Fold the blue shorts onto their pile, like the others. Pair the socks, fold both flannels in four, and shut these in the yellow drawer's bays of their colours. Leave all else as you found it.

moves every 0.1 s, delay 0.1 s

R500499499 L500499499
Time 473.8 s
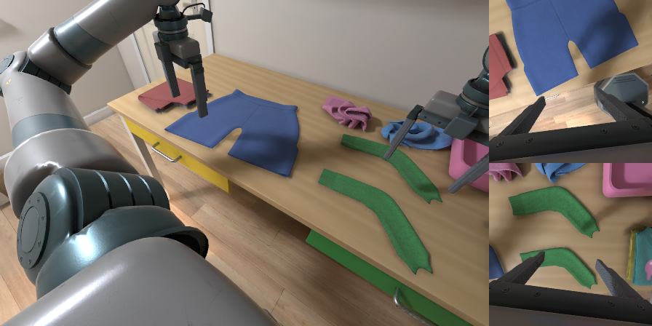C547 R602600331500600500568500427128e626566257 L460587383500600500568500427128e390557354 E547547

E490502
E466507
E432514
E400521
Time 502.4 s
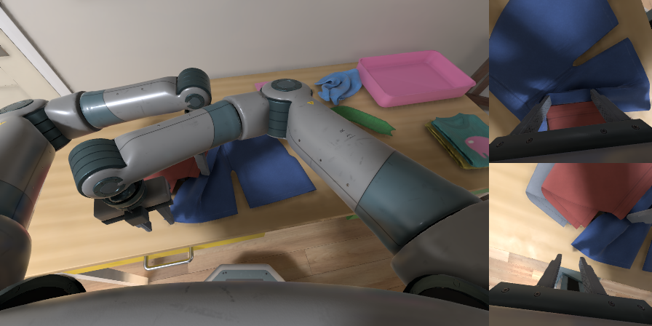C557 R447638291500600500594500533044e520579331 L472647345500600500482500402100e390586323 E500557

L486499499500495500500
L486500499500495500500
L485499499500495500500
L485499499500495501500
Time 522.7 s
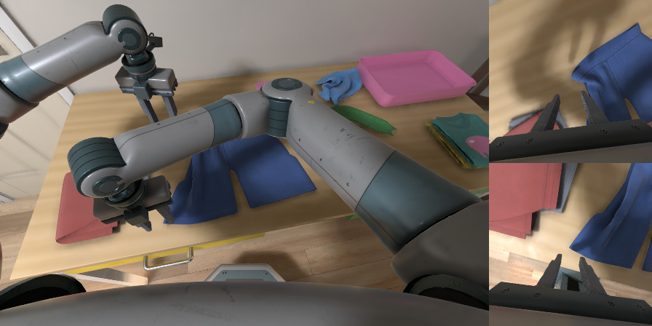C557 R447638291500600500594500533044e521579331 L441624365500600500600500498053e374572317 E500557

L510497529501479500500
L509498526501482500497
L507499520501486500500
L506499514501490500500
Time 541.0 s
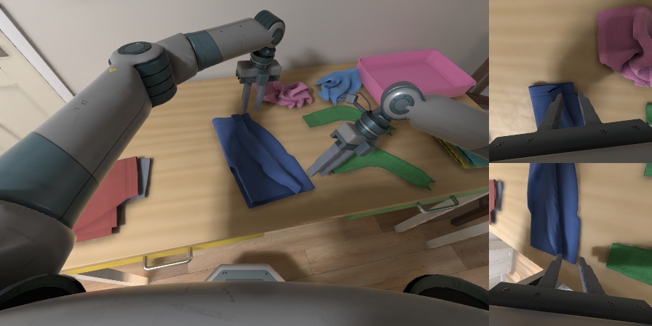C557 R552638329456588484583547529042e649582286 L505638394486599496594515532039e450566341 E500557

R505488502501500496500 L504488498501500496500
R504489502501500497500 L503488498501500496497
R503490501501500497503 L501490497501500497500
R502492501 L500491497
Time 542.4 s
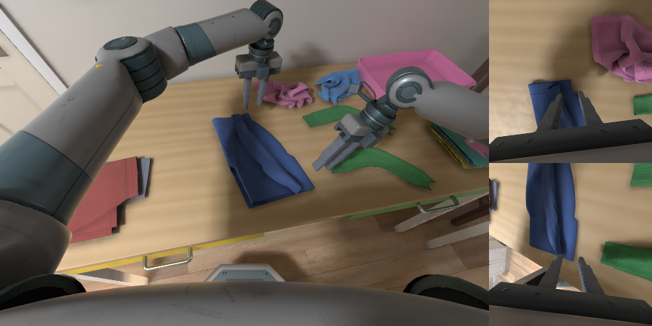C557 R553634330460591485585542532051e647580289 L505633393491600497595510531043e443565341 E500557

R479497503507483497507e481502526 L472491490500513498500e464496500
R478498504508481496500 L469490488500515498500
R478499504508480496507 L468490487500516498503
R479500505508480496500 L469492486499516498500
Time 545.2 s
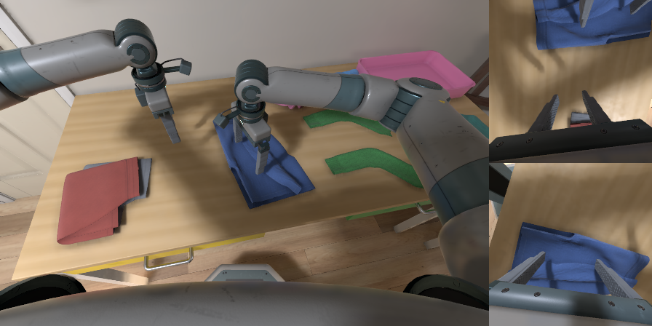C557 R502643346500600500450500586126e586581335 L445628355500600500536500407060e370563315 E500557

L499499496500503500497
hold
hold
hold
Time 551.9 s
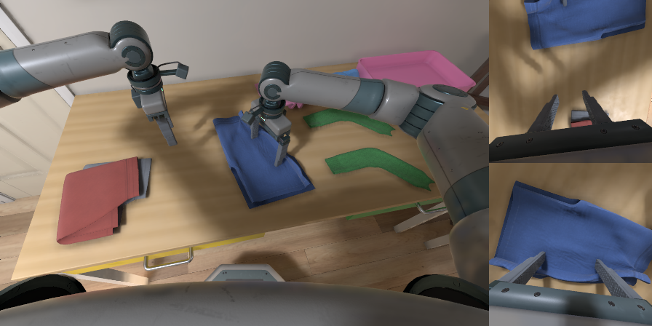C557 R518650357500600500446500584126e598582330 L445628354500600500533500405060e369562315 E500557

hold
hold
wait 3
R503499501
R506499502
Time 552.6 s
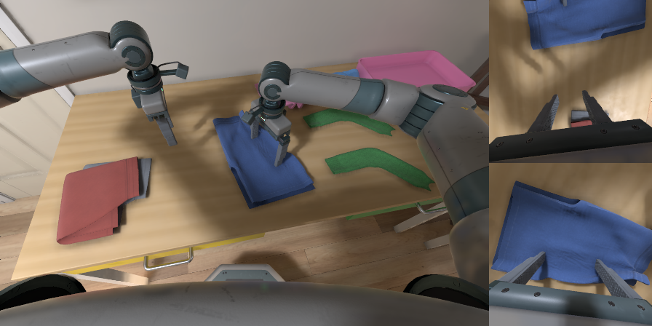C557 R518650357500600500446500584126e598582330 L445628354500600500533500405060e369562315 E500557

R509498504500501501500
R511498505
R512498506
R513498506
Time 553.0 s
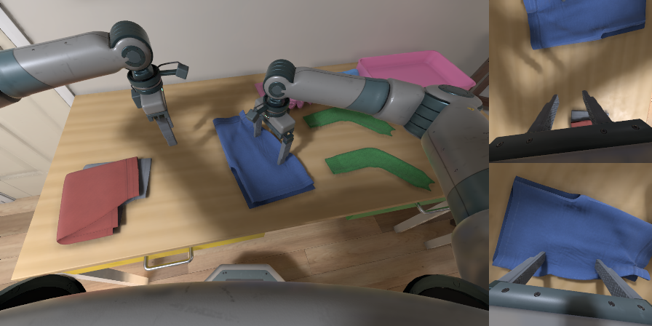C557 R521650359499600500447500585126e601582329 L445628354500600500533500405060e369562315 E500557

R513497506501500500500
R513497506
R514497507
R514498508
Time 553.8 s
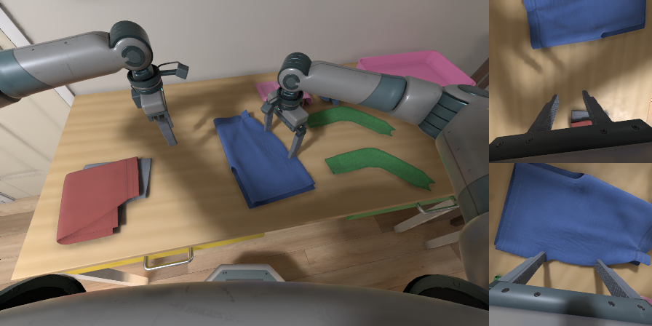C557 R531648365499600500447499585126e607580327 L444628354500600500533500405060e369562315 E500557

R509496503500501500500
R508495501500502500490
R506493499500503500500
R506490499500504500497
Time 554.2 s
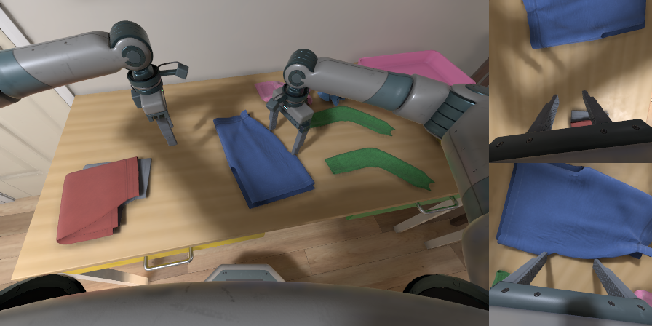C557 R533647366499600500448500586116e609579326 L444628354500600500533500405060e369562315 E500557

R505488498500504500500
R505487497500504500494
R504485497500504500500
R504484497500504500495
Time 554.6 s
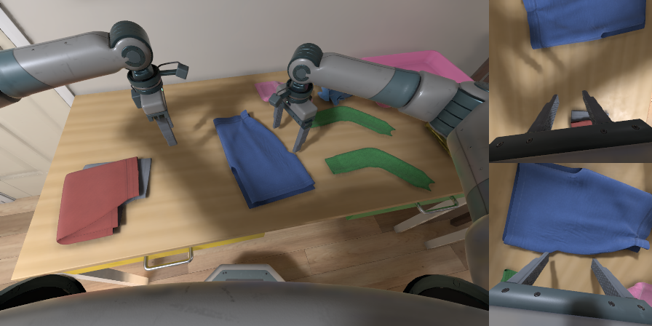C557 R535643365499600500453500588107e611577326 L444628354500600500533500405060e369562315 E500557

R503484497500504500500
R502485496500504500500
R502487496
R501489497500502500500
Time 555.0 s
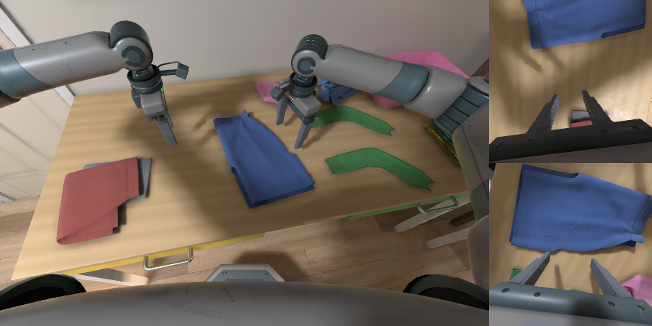C557 R536637364499600500457499590102e612574326 L444628354500600500533500405060e369562315 E500557

hold
R500497498500501500503
hold
R500499499500500500495
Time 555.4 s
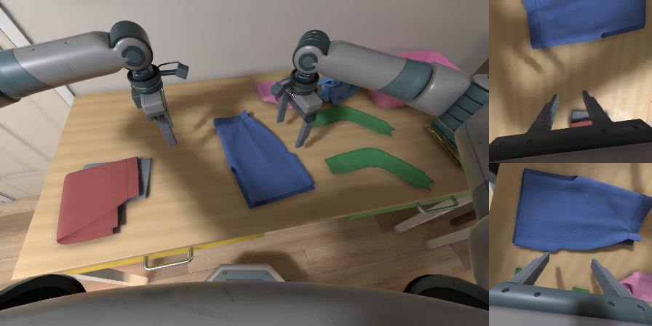C557 R536636364499600500458499591105e612574326 L444628354500600500533500405060e369562315 E500557

hold
hold
hold
R500499498 L509499496
R499499497500501500494 L519500492500500499505
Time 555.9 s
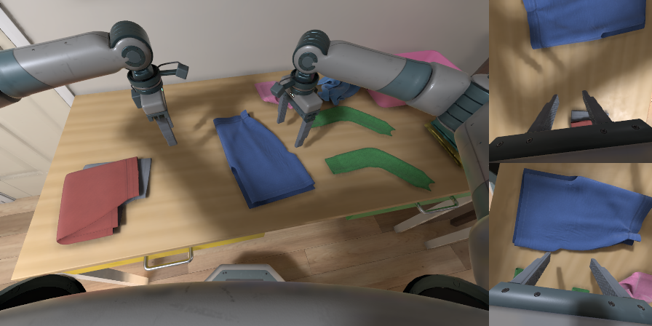C557 R536636364499600500458500591100e612574326 L445628354500600500533500406060e369562315 E500557

R497500496499501501500 L531501489
R495500496499502502495 L539501487501500498497
R494500496499502502500 L542502487501500498500
R494501495500502502496 L541503488501500498500
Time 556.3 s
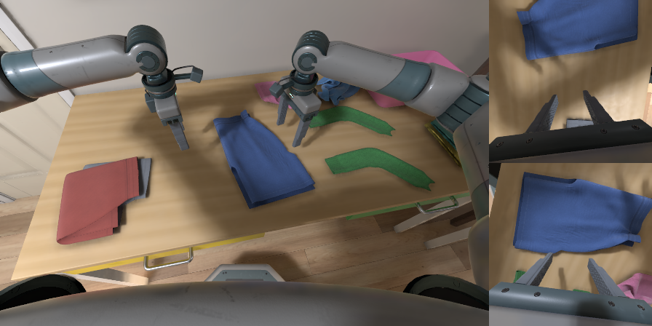C557 R534637363497600499460500592085e612574326 L459629350502600501533500406062e376564320 E500557

R493501494500502502500 L539504489501500498500
R493502494499502502496 L537505489501500498500
R493501494499502502500 L536505490501500498500
R493502494499502502496 L534505492501500497503
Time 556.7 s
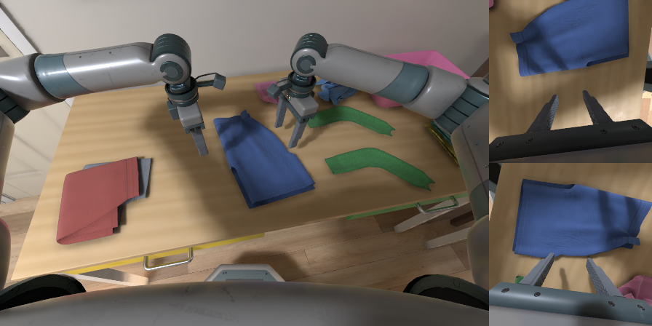C557 R532637361495600498462500592081e611576326 L471630347504600502533500406062e385567326 E500557

R494502495499502502500 L532506493e522506511
R494502495499502502495 L529508493500500498500
R494502495 L527508495501500498500
R493503494500502502496 L525509496501500498500
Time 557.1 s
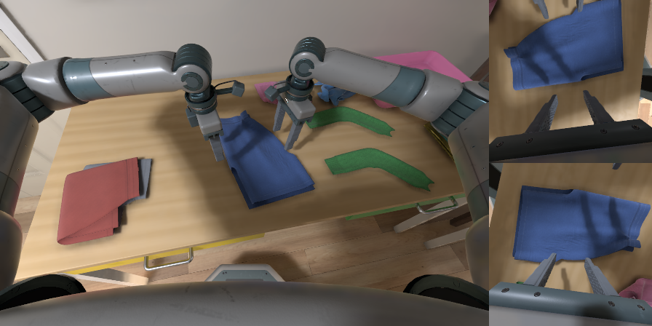C557 R530639359493600497464500593072e611578325 L481634345507600502533500406065e393570330 E500557

R493503494500502502500 L523509497501500497500
R493504494499502502500 L521511498
R493506494499502501500 L518514499501500498504
R493509494 L517516500
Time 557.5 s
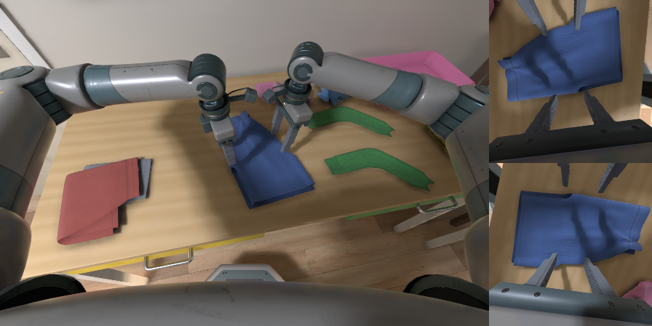C557 R527641358491600497467500594068e610579325 L490639344509600503533500406069e399574332 E500557

R494514494 L514519501501500499497
R495516495500500500503 L512522501
R497515496 L508520501
R497512497500500500495 L505515501
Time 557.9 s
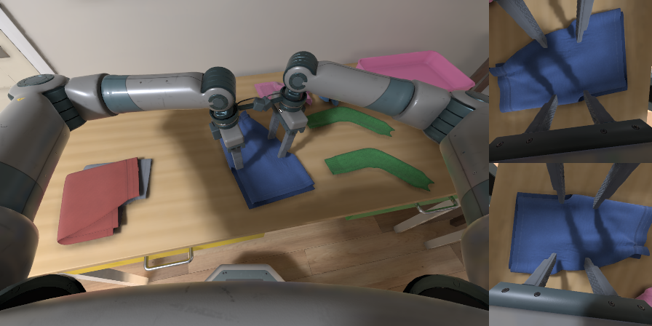C557 R525646356491600497467500594071e609583325 L494646345510599504533500406066e403579332 E500557

L502508500
L500503500
R500500499
hold
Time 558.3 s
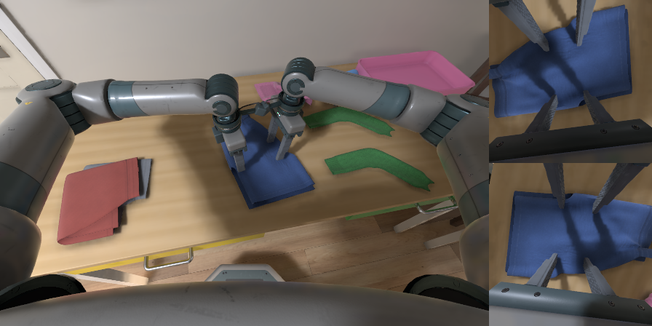C557 R525648356491600497467500594066e609584325 L494648345510599504533500406065e403580332 E500557

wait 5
L499500499
R499499499
hold
L499499499
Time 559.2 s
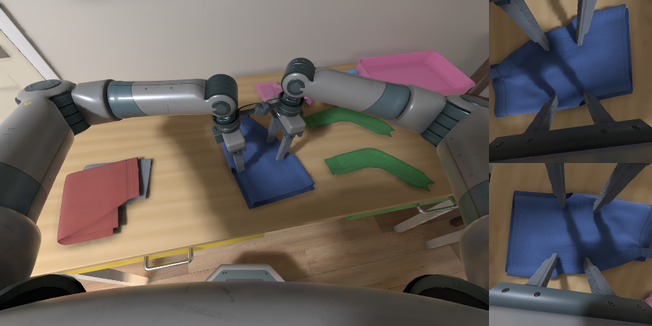C557 R525648356491600497467500594066e609584325 L494648345510599504533500406065e403580332 E500557

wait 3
R500500499 L500500499
R500502499 L500502499
R500503499 L500503499
R499503499 L500503499
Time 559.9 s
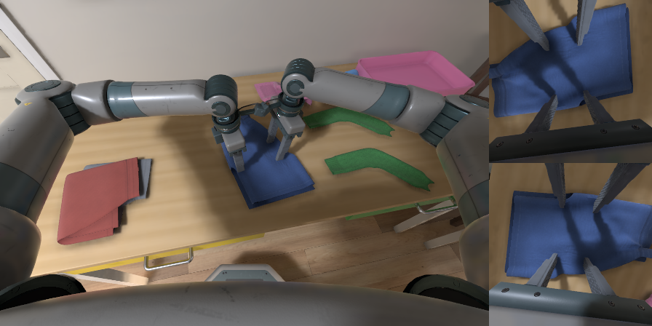C557 R525649356491600497467500594066e609584324 L494649345510599504533500406065e403581331 E500557

R499503499 L500503500
R499503499 L500503499
R499504499 L500504499
R499504499 L501504499
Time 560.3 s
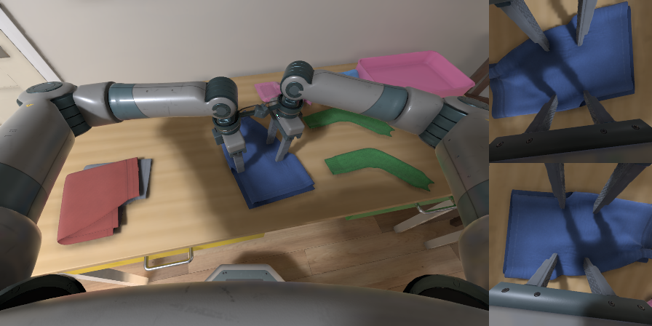C557 R525650356491600497467500594066e608585324 L494650345510599504533500406065e403582331 E500557

R499504499 L501504499
R500503499 L501503499
R500503499 L500503499
R499503499 L500503499
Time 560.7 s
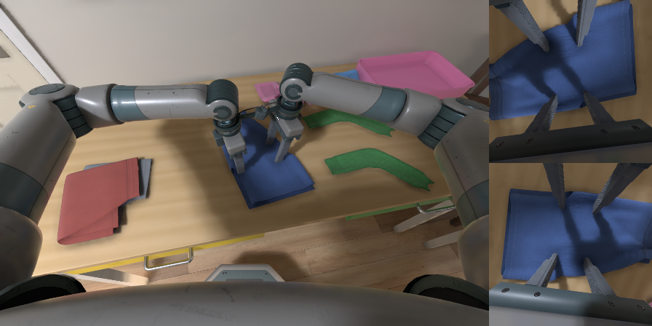C557 R525652356491600497467500594066e608586324 L494651346510599504533501406066e404582331 E500557

L500503499
hold
hold
R499503499500500501490 L500502499499500500490
R500502499500500501490 L500502499499500500490
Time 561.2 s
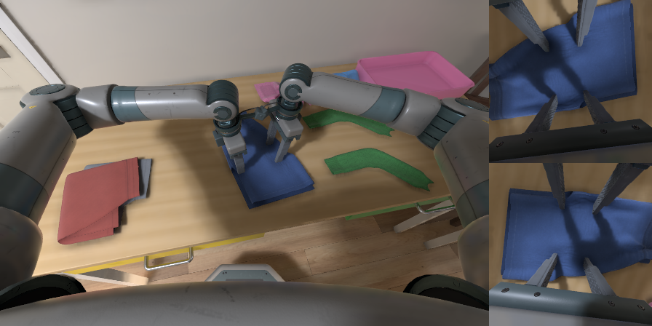C557 R524652356491600497467500594061e608586325 L494652346510599504533501406056e404583332 E500557

R500502499500500501497 L500502499499500499503
R500503499500500500503
R500503499500500500493 L500503499500500500490
R500502499500500500490 L500503499500500500490
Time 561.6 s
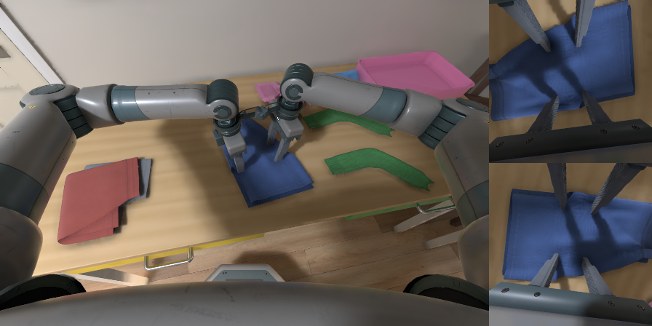C557 R524652356491600497467500594059e608586324 L494651346510599504533500406058e404583332 E500557

R500502499500500500490 L500502499500500500503
R500502499500500500503
R500503499500500500495 L500502499499500500490
L500502499499500500490
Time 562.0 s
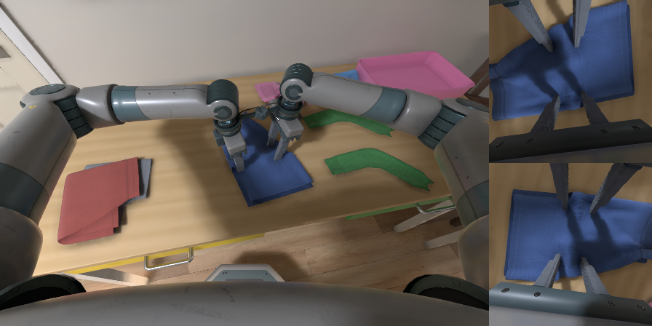C557 R524651356491600497467500594052e608586324 L494652346510599504533501406050e404583332 E500557

R500502499500500500490 L500503498499500500503
L500502498
R500503499500500500509
hold
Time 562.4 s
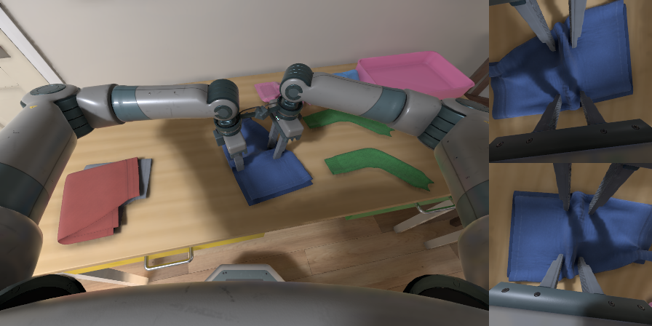C557 R524651356491600497467500594045e608586324 L494652346510599503533500406046e404583332 E500557

R500502499500500500490 L500503499500501499490
R500502499500500500490 L500503499500501499490
hold
R500503499500500500503 L500502498500500500503
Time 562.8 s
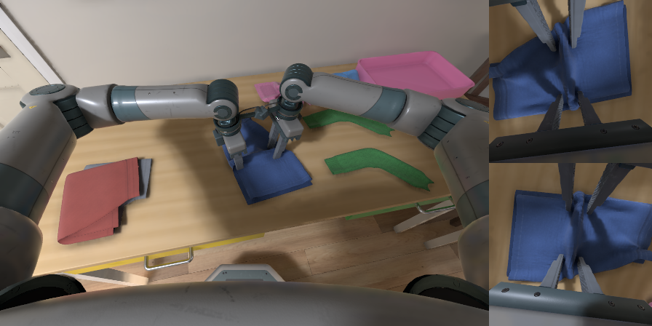C557 R524651356491600497467500594036e608586324 L494652346510599504533500405037e404583331 E500557

R500503499500500500495 L500502498500500500494
R500503499500500500490 L499502499500500500490
R500502499500500500494 L499503499
R500503499500500500503 L499503499499500500500
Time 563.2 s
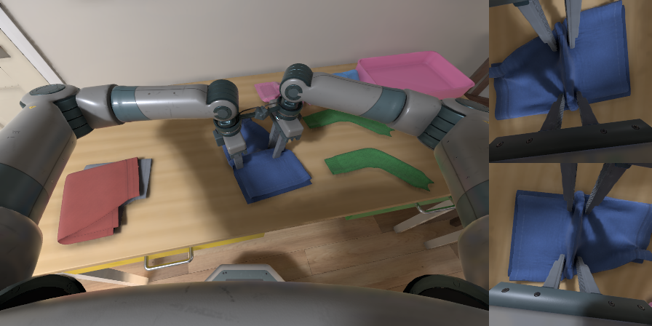C557 R524651356491600497467500594030e608586324 L494651346510599504533501405031e404583331 E500557

R500502499500500500493 L500503498499500500494
R500503499500500500490
R500503499499500500492 L500502499500500500490
L499502499500500500490
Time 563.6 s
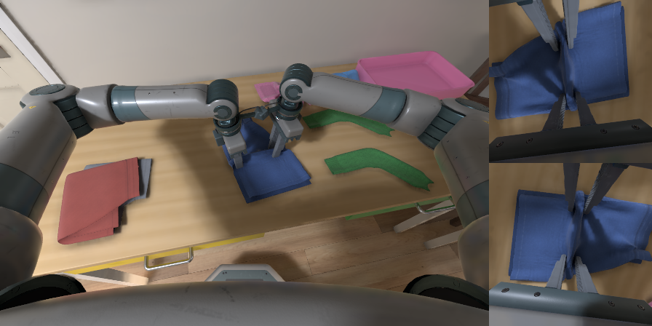C557 R524651356491600497467499594019e608586324 L494651346510599504533500405018e404583332 E500557

R501503499500500500492 L499503499500500500492
R501503499500500500500
R501503499500500500493 L499503499500500500493
R501503499499500500493
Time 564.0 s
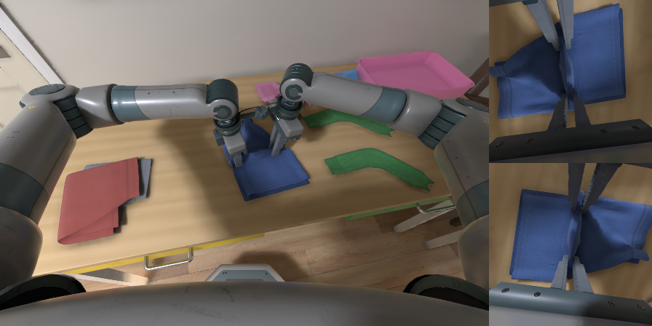C557 R524651356490599497467499594009e609586324 L494651346510599504533500405010e404583332 E500557

R501503499500500500495 L499503499500500500495
R501503499500500499495 L499503498499500500495
hold
hold
